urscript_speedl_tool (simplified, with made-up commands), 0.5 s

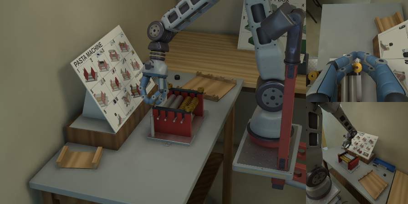R -44 811 1564, -18 89 -43, -93 -1 36, 0, tips 18 -5 145, 18 6 146, -18 17 146, -18 -18 146. Base. Camera 976, -2 46 89, 100 5 0

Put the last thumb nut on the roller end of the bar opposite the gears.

speedl(in_tool([-0.019, 0.002, -0.012, 0.00, 0.09, 0.00]), a=5)
rq_move(255)
set_thumb([0.000, 0.000, 0.000])
set_index([0.000, 0.000, 0.000])
set_middle([0.000, 0.000, 0.000])
set_ring([0.000, 0.000, 0.000])
set_base([0.000, 0.000, 0.000])
